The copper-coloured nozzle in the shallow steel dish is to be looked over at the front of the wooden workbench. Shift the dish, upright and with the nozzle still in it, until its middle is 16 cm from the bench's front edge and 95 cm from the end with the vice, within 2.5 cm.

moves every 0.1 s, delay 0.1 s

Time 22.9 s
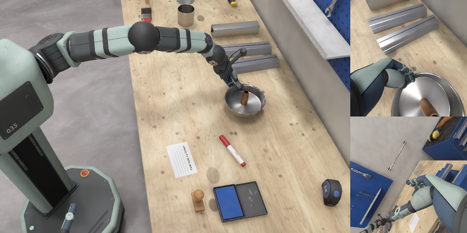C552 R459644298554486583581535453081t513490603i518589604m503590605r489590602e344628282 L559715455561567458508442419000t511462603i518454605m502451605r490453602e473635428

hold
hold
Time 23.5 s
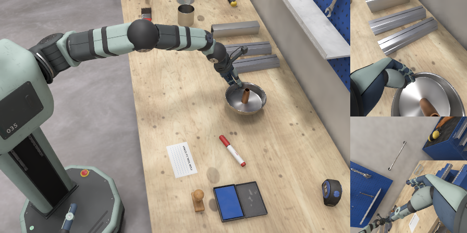C552 R459645298554486583581535453081t513490603i518589604m503590605r489590602e344628282 L559714455561567458508442419000t512462603i518454605m502451605r490453602e473634428

L477498509499499500500
L469498512e494489491
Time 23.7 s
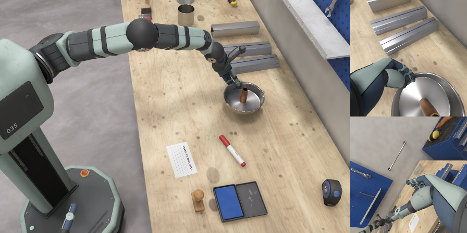C552 R459645298554486583581535453081t513490603i518589604m503590605r489590602e344628282 L556714457561567458508442419000t512462603i518454605m502451605r490453602e472632427

L460498515
L452498519500499501500
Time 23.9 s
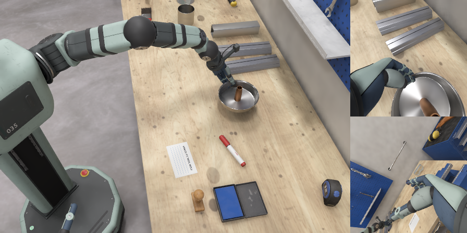C552 R459645298554486583581535453081t513490603i518589604m503590605r489590602e344628283 L549714459562567459509442419000t512462603i518454605m502451605r490453602e470629425

L448498521
L447498522499499501500
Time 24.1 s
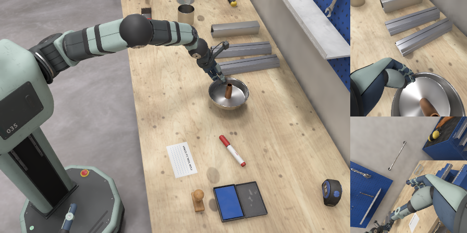C552 R459645298554486583581535454081t513490603i518589604m503590605r489590602e344628283 L539714463561568459510442419000t512462603i518454605m502451605r490453602e468624424

L447499522499499501500e494488501
L446499522e495490503
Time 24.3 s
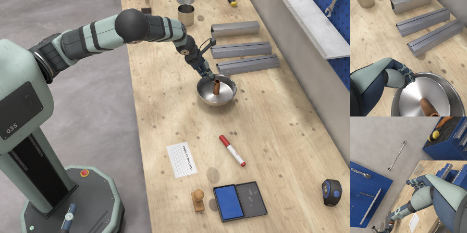C552 R459644298554486583581535454081t513490603i518589604m503590605r489590602e344628282 L528714468561568460511442419000t512462603i518454605m502451605r490453602e467622424

L447500521500499500500e496490509
L447500521499498500500
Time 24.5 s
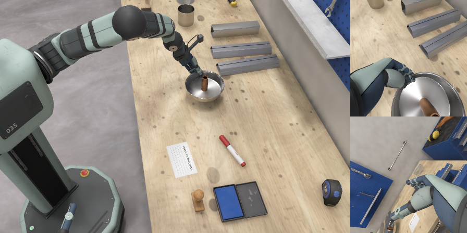C552 R459645298554486583581535454081t513490603i518589604m503590605r489590602e344628282 L516714473561568460511443419000t512462603i518454605m502451605r490453602e466619426

L451500520
L455501518499499500500
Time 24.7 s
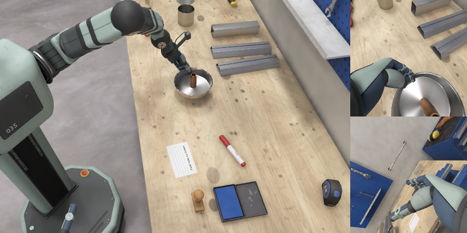C552 R459645298554486583581535454081t513490603i518589604m503590605r489590602e344628282 L506714477562568461512443419000t512462603i518454605m502451605r490453602e465617431

L464506515
L472510511t510465475m502513493r500503499
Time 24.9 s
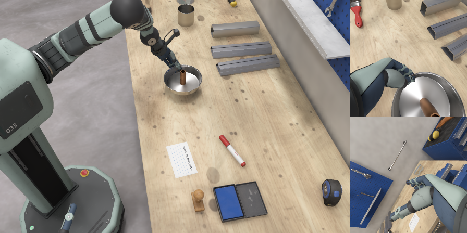C552 R459644298554486583581535454081t513490603i518589604m503590605r489590602e344628282 L497714481562568462513443419000t512462603i518454605m502451605r490453602e465616435

L482512507
L490511504
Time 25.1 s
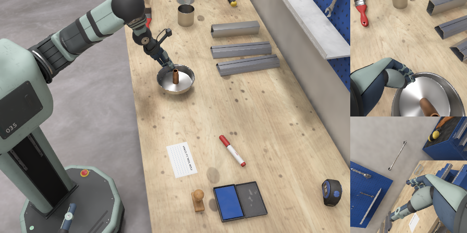C552 R459645298554486583581535453081t513490603i518589604m503590605r489590602e344628282 L492717483562568462513443419000t512462603i518454605m503451605r490453602e465617439

L495509502
L497506501
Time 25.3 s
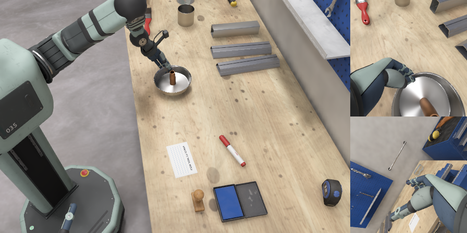C552 R459645298554486583581535453081t513490603i518589604m503590605r489590602e344628282 L491720484562568462513443419000t512462603i518454605m503451605r490453602e466619441

hold
hold
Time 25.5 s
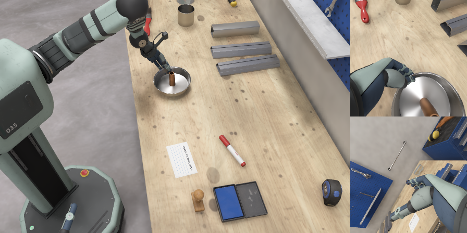C552 R459645298554486583581535453081t513490603i518589604m503590605r489590602e344628282 L490721484562568461513443419000t513462603i518454605m503451604r490453602e467620442

hold
L499500499500500500500t505480490i499513494m501507497r500501500
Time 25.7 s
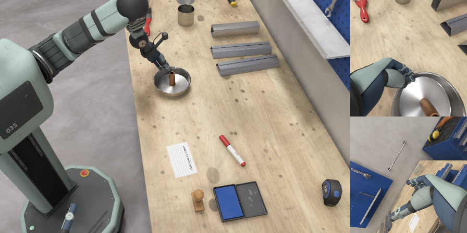C552 R459645298554486583581535453081t513490603i518589604m503590605r489590602e344628282 L490721484562568461513443419000t513462603i518454605m503451604r490453602e467620442

Lt501500500i500501500m500501500r500501500
Lt500501500i499499500m500499500r500499500
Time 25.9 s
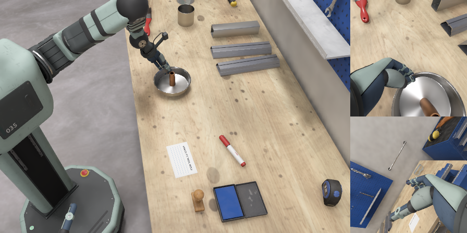C552 R459644298554486583581535453081t513490603i518589604m503590605r489590602e344628282 L490721484562568462513443419000t513463604i520454605m503451604r490453602e467620441

hold
Lt500500499i499499500m500498500r500498500
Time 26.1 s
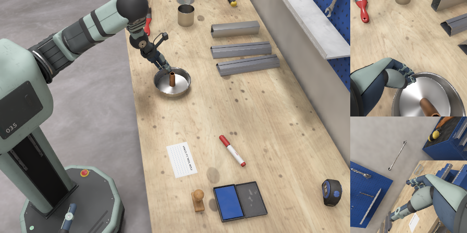C552 R459644298554486583581535453081t513490603i518589604m503590605r489590602e344628282 L490721484562568462513443419001t513465604i518453605m503450605r490452602e467620441

Lr500498500
Lt500504500i500495500m500495500r500495500
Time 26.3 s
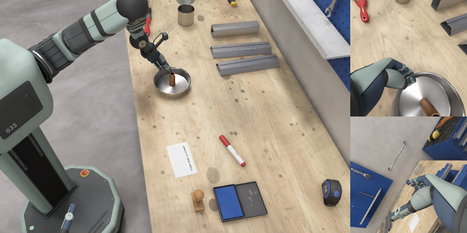C552 R459645298554486583581535453081t513490603i518589604m503590605r489590602e344628282 L490721483562568461513443419002t513465603i518452605m503449605r490451602e467620441

Lt500512500i500491499m500493500r500493500
Lt500511501r500495500
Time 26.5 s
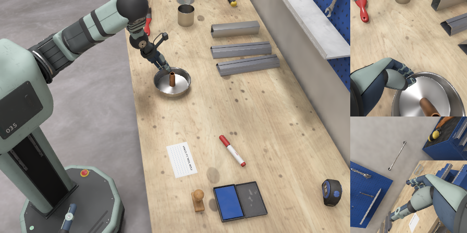C552 R459645298554486583581535453081t513490603i518589604m503590605r489590602e344628282 L490721483562568461513443419010t513469604i518448605m503445605r490447602e467620441

Li500497500m500498501
hold
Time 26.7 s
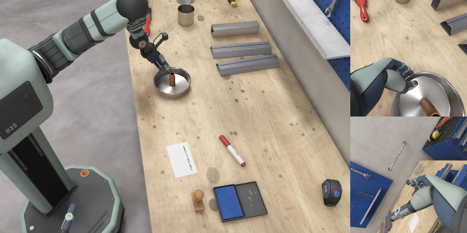C552 R459645298554486583581535453081t513490603i518589604m503590605r489590602e344628282 L490721483562568461513443419020t513475604i518444605m503442605r490445602e467620441

Lm500502500
L498497502t500505500i500496500m500497500r500495500
L497492504t500507500i500494500m500495500r500493500
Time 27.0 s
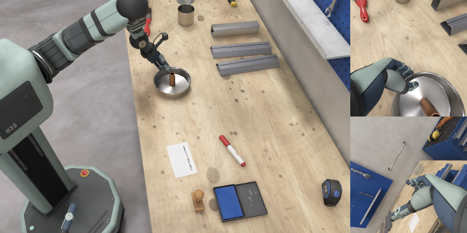C552 R459645298554486583581535453081t513490603i518589604m503590605r489590602e344628282 L490721483562568461513443419020t513477604i518444605m503443605r490444602e467619442

L495484507t500504500i500497500m500498500r500497500
L493476511t500504500i500496500m500496500r500496500e492488499
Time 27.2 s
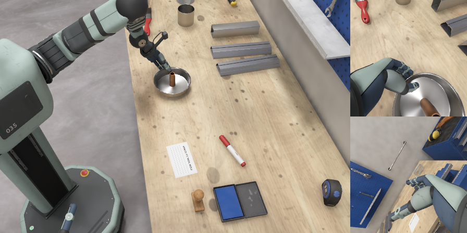C552 R459645298554486583581535453081t513490603i518589604m503590605r489590602e344628282 L490719484562568461513443419028t512481604i518440605m503440605r489439602e465617442

L491468515t500506500i500494500m500494500r500494500
L489460517t500509500i500491500m500491500r500491500
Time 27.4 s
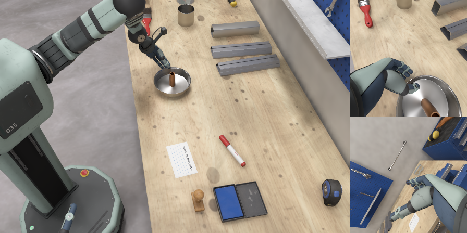C552 R459644298554486583581535453081t513490603i518589604m503590605r489590602e344628282 L488714487562568462513443419031t512483604i518439605m503438605r489438602e463614442

L489456518t500509500i500491500m500491500r500491500
L489455517
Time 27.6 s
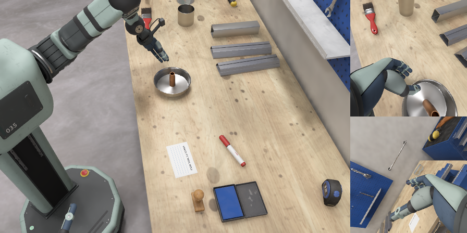C552 R459645298554486583581535454081t513490603i518589604m503590605r489590602e344628282 L486705491562568462513443419043t512488604i518433605m503432605r489432602e458608442

L491462515
L494473511
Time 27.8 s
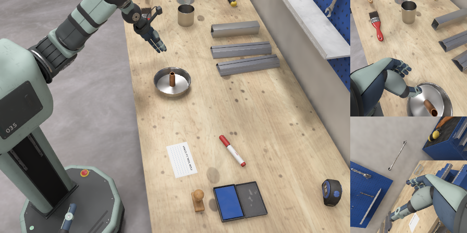C552 R459644298554486583581535453081t513490603i518589604m503590605r489590602e344628282 L484695494562568462513443419050t512492604i518429605m503429605r489428602e454604442

L496484506
hold
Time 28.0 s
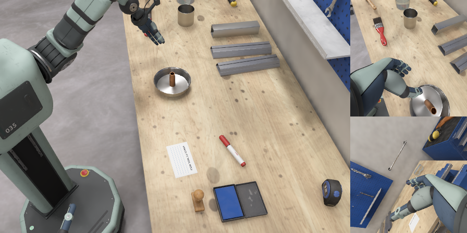C552 R459644298554486583581535453081t513490603i518589604m503590605r489590602e344628282 L483691496562568461513443419051t512492604i518428605m503428605r489428602e452602441

hold
L499500501
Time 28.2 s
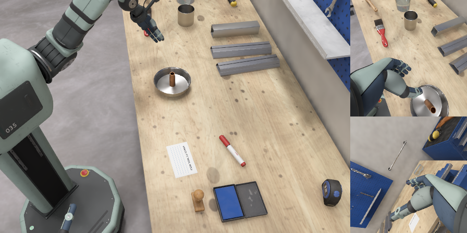C552 R459645298554486583581535453081t513490603i518589604m503590605r489590602e345628282 L483690496562568461513443419051t512493604i518428605m503428605r489428602e452602441

hold
hold
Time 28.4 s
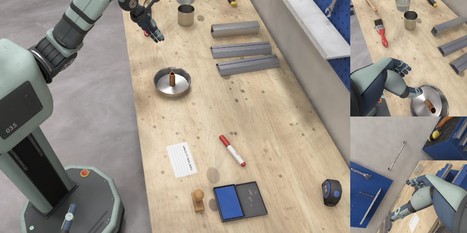C552 R459645298554486583581535453081t513490603i518589604m503590605r489590602e345628282 L483690496562568461513443419051t512493604i518428605m503428605r489428602e452602442

hold
L500501500
hold
